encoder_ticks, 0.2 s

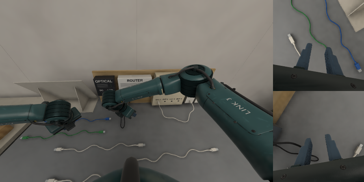R joints 95 -2 -109 87 -106 95 -42, 466 5 917, 36 -39 -84, -74 -67 0, 30. L joints 106 63 -123 132 -124 88 -57, 398 325 925, 34 40 -85, 77 -64 0, 30. Torso joints 393. Base. Camera 116 -4 1335, 80 -4 -60, -5 -100 0
3129,2020,807,3038,841,3127,1571,30,3257,2762,647,3547,632,3045,1405,30,393,0,0,2048

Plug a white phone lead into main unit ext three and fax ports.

3104,2006,808,3040,868,3167,1685,30,3225,2757,645,3533,634,3070,1494,30,393,0,0,2048
